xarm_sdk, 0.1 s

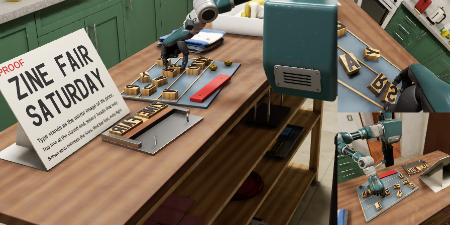R 562 -304 32, 0 0 -100, 99 13 0, 23, tips 15 21 124, 15 73 125, 6 44 70, -10 40 62, -20 39 55. Base. Camera -291 1236 664, 45 -79 -41, -88 -48 -5
arm.set_servo_cartesian([562.1, -304.4, 31.6, 179.9, 0.1, 97.2])
arm.set_gripper_position(199)
arm.move_thumb(15.2, 20.6, 124.4)
arm.move_index(15.3, 72.8, 125.4)
arm.move_middle(6.3, 43.5, 69.8)
arm.move_ring(-9.8, 40.0, 61.5)
arm.move_little(-20.5, 39.1, 55.4)
base.move(0.0, 0.0, 0.0)

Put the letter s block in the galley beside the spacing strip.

arm.set_gripper_position(72)
arm.move_thumb(16.1, 32.3, 122.4)
arm.move_index(16.3, 62.0, 123.6)
arm.move_middle(6.3, 43.5, 66.8)
arm.move_ring(-9.8, 40.0, 58.5)
arm.move_little(-19.9, 39.8, 54.2)
